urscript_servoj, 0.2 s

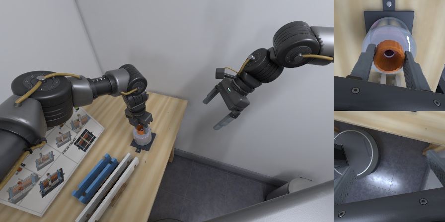R joints 108 63 -107 126 -56 16 74, 435 -263 280, 6 50 -87, 99 -11 0, 110. L joints 85 -8 -109 59 -72 5 113, 560 -9 98, 0 0 -100, -72 -69 0, 43. Torso joints 808. Base. Head -14 49. Camera 125 -20 702, 64 -16 -75, -25 -97 0
servoj([1.8860, 1.0996, -1.8696, 2.1950, -0.9697, 0.2790, 1.2856]) # right
rq_move(0) # right
servoj([1.4874, -0.1328, -1.9003, 1.0362, -1.2511, 0.0907, 1.9649]) # left
rq_move(156) # left
set_torso([0.808])
set_base([0.000, 0.000, 0.0000])
set_head([-0.2508, 0.8515])

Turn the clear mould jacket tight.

servoj([1.8852, 1.0978, -1.8699, 2.1926, -0.9693, 0.2793, 1.2851]) # right
servoj([1.4942, -0.1406, -1.9204, 1.0283, -1.2448, 0.1039, 1.8947]) # left
rq_move(178) # left
set_head([-0.2495, 0.8514])
